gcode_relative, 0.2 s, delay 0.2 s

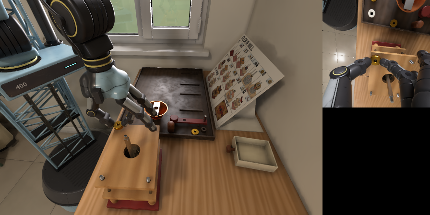R 611 36 1033, 0 0 -100, 80 60 1, 19, tips 0 -24 175, 30 106 170, 0 19 177, -30 105 170. Camera 912 -141 1364, -46 60 -66, 81 59 -3

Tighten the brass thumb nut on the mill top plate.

G91 G1 X0.0 Y0.0 Z0.0 A0.0 B0.0 C-4.6 S3.1
